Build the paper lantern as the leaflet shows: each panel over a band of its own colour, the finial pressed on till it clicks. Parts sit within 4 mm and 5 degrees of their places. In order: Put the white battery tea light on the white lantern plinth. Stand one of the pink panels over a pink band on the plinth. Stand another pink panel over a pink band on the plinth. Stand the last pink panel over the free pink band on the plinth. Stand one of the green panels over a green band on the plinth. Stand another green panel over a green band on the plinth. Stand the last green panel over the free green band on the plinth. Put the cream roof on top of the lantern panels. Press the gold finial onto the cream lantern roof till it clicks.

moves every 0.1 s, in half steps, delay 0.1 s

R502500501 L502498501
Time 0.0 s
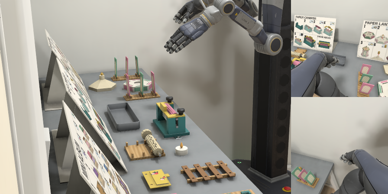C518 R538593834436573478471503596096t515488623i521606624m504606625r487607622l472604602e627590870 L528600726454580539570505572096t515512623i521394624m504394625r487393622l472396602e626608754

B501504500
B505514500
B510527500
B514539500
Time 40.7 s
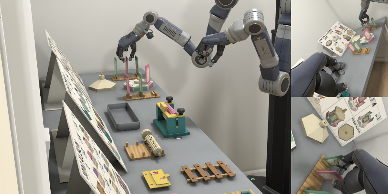C518 R473636823492594533403500477016t515531624i524562625m506562625r490540566l479539560e562632809 L552607681471594517581534451016t515469625i523437626m507438625r490460566l479461559e616631686

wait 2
Rt500505500i500495500m500495500
hold
Rt500505500i500495500m500494500
Rt500505500i500494500m500494500
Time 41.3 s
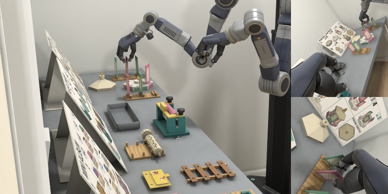C518 R473636823492594533403500477009t515534625i524559626m506558626r490540566l479539560e563632809 L552607681471594517581534451016t515469625i523437626m507438625r490460566l479461559e616631686

Rt500505500i500495500m500494500
Rt500505500i500494500m500495500
R502496501t500503499i499498499m500498499
R502490501t501507497i499497498m499497498r500500498l500500498
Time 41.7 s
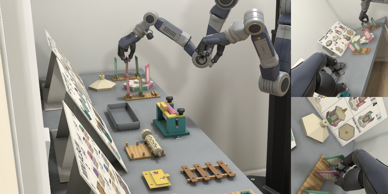C518 R473636823492594533403500477001t515538625i524554626m507553626r490540566l479539560e563632809 L552607681471594517581534451016t515469625i523437626m507438625r490460566l479461559e616631686

R502482501t501509496m499497497r500500497
R502476501t501510497i499496499m499495498l501500497
R502472501t501509498i499495499r500500497
R504472499r500500497l501500498
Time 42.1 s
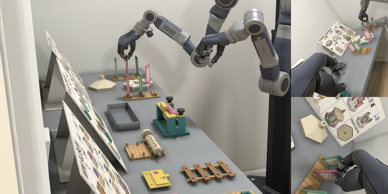C518 R473633823492594533403500477000t515539624i524554626m506553625r490540563l479539558e561631809 L552607681471594517581534451016t515469625i523437626m507438625r490460566l479461559e616631686

R504480499l500500498
Rr500500497l500500498
hold
Rr500501498l500501498
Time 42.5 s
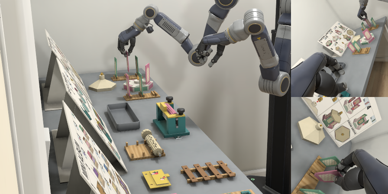C518 R473629823492594533403500477000t515539625i524553626m506553626r490540560l479540555e558630810 L552607681471594517581534451016t515469625i523437626m507438625r490460566l479461559e616631686

hold
R503498497500496500500
R505496493500488500500t500508497r500501499l500501499
R509496486499478502500e505500510
R511496481499470502500
